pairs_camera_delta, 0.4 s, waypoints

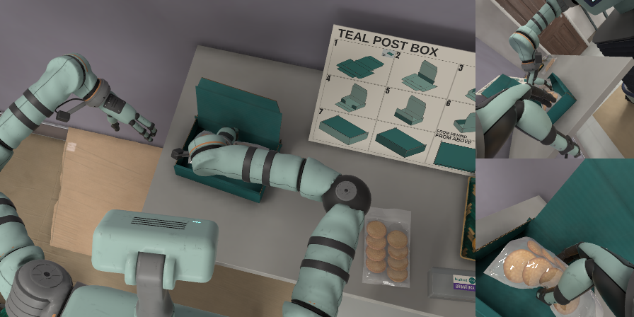R -31 -14 1521, 1 44 90, 38 -83 40, 44, tips 13 12 104, 18 66 105, 3 72 105. L -236 -60 1482, 17 48 86, -92 -23 31, 75, tips 12 5 105, 18 -83 106, 3 -83 106. Base. Camera 1413, 0 -43 -90

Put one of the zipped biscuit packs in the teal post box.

R: position x=+0 y=+13 z=+26 rotation rx=+0.2 ry=-0.2 rz=-0.1 grip=-1 thumb thumb_x=+0 thumb_y=+1 thumb_z=+0 index index_x=+0 index_y=-1 index_z=+0 middle middle_x=+0 middle_y=+0 middle_z=+0 | L: position x=+0 y=+0 z=+0 grip=-1 thumb thumb_x=+0 thumb_y=-1 thumb_z=+0 middle middle_x=+0 middle_y=+0 middle_z=+0 | base forward=+0 left=+0 turn_left=+0.0
